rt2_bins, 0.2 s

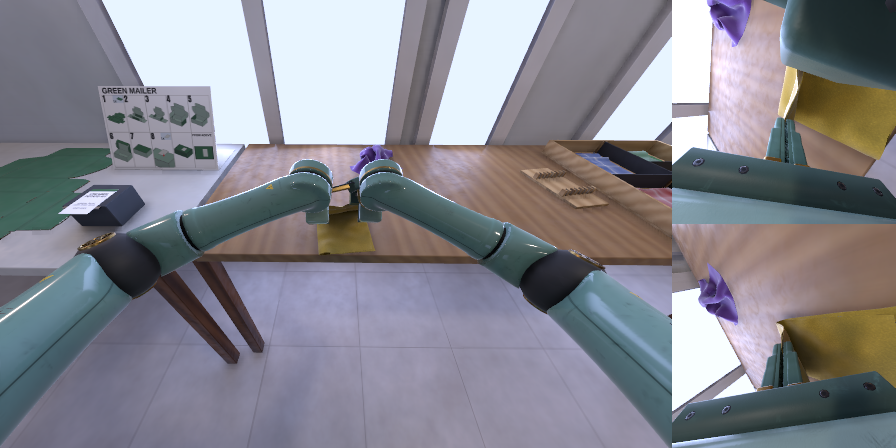R 708 -73 80, 70 4 -72, -72 3 -70, 2. L 697 38 85, 70 -4 -72, -72 -4 -69, 2. Base. Head 0 42. Camera 220 0 448, 74 0 -67, 0 -100 0

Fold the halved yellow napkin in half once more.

0 120 127 124 128 125 131 255 118 127 123 128 125 132 255 128 128 128 128 128
